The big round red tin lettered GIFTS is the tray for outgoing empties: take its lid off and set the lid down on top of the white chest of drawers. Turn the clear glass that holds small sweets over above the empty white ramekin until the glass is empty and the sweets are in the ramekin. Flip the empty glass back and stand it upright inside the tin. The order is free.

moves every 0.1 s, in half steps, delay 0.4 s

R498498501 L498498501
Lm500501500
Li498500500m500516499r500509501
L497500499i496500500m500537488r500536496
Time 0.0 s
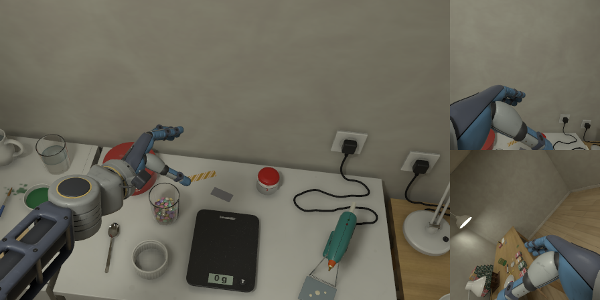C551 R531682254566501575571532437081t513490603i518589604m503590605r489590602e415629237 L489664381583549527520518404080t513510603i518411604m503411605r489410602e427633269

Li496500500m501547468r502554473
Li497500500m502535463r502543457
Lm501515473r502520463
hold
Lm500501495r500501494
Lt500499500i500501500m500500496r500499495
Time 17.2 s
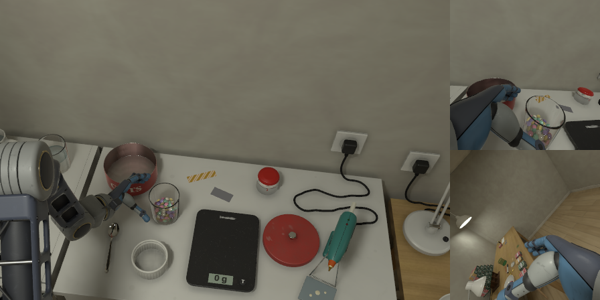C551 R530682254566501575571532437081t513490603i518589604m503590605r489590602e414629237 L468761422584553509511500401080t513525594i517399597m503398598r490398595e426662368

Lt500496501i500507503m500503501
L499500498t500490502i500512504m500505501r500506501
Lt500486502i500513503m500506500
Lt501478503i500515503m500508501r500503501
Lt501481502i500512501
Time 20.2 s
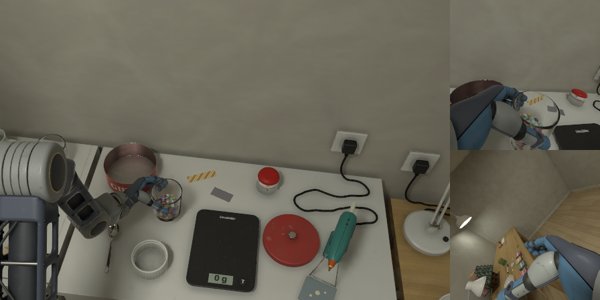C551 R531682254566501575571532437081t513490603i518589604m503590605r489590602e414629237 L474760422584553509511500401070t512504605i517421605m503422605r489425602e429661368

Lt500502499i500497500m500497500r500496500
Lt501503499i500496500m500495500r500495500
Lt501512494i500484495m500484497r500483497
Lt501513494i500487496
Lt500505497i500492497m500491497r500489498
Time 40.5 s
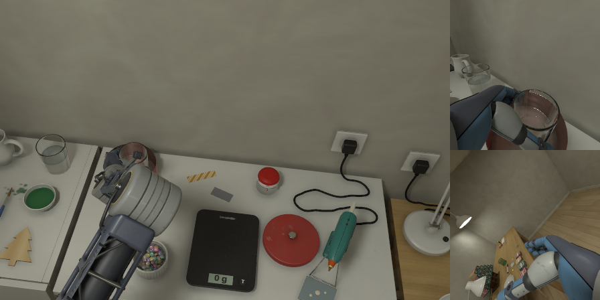C551 R531682254566501575571532437081t513490603i518589604m503590605r489590602e415629237 L448763454548564560581493442080t512514601i517410604m503408604r489408601e475674363

L467442462e480446470
L459430453i500498498
L456420447
L454418446i500499499
L458426451i500497498
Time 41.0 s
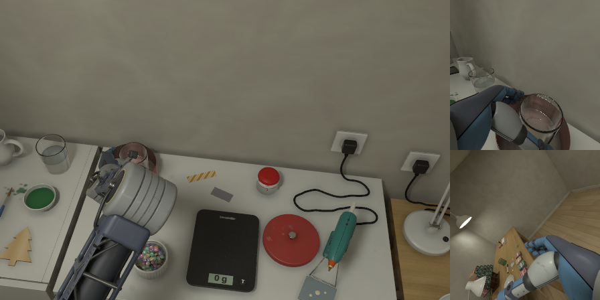C551 R531682254566501575571532437081t513490603i518589604m503590605r489590602e415629237 L444756449548564560581494442080t512515601i518405602m503405603r489405599e472666359

L465440461
L479464477
hold
hold
hold
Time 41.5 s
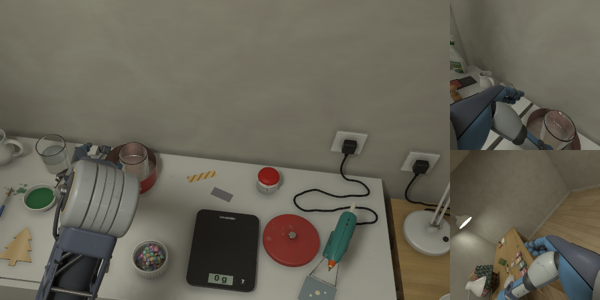C551 R531682254566501575571532437081t513490603i518589604m503590605r489590602e415629237 L434736436548564560581494442080t512515600i518407603m503405603r489405599e460647345

hold
hold
hold
L500498500
hold
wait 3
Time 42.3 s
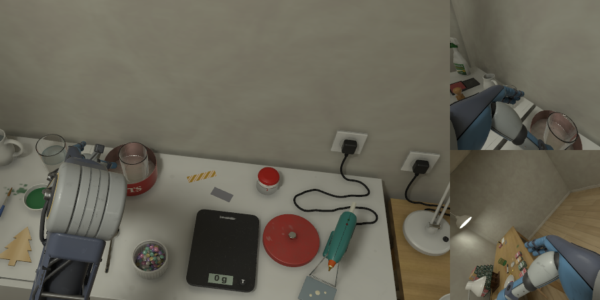C551 R531682254566501575571532437081t513490603i518589604m503590605r489590602e414629237 L433735435548564560581493442080t512515600i518407603m503405603r489405599e458645344

hold
hold
hold
hold
hold
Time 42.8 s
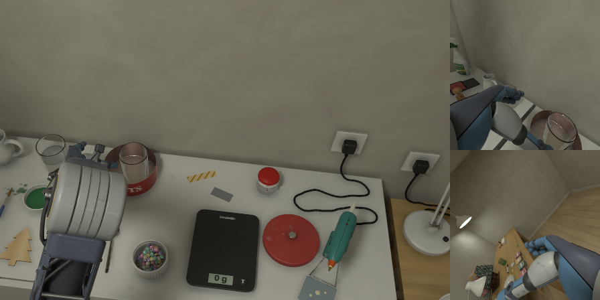C551 R531682254566501575571532437081t513490603i518589604m503590605r489590602e414629237 L433735435548564560581493442080t512515600i518407603m503405603r489405599e458645344

hold
hold
hold
hold
hold
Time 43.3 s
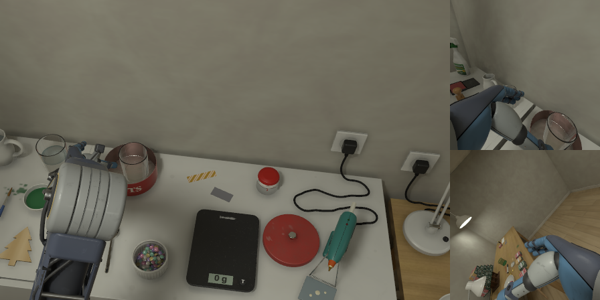C551 R531682254566501575571532437081t513490603i518589604m503590605r489590602e414629237 L433735435548564560581493442080t512515600i518407603m503405603r489405599e458645344

done
